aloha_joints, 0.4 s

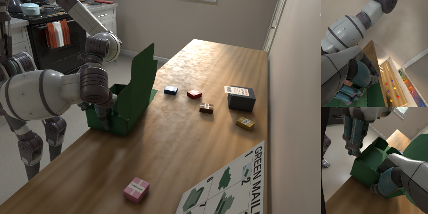R joints 50 33 -31 86 80 -91 -70, 665 -184 888, 0 0 -100, -16 99 0, 4, tips 20 47 153, 29 71 153, 5 71 154. L joints 50 25 -58 113 52 -57 -26, 541 -153 920, 26 -19 -95, -3 98 -21, 0, tips 20 -53 152, 30 -64 155, 6 -61 153. Torso joints 537. Base. Camera 1086 -780 1416, -29 80 -52, 92 38 7
[0.878, 0.440, -1.020, 1.971, 0.913, -0.996, -0.457, 0.00, 0.020, -0.053, 0.152, 0.030, -0.064, 0.155, 0.006, -0.061, 0.153, 0.870, 0.568, -0.548, 1.507, 1.390, -1.596, -1.222, 0.03, 0.020, 0.047, 0.153, 0.029, 0.071, 0.153, 0.005, 0.071, 0.154, 0.537, 0.000, 0.000, 0.000]

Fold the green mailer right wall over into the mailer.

[0.880, 0.440, -1.018, 1.963, 0.915, -0.994, -0.460, 0.00, 0.024, -0.072, 0.144, 0.029, -0.049, 0.148, 0.007, -0.057, 0.151, 0.868, 0.568, -0.550, 1.505, 1.392, -1.598, -1.224, 0.00, 0.023, 0.065, 0.147, 0.029, 0.056, 0.147, 0.006, 0.067, 0.152, 0.537, 0.000, 0.000, 0.000]
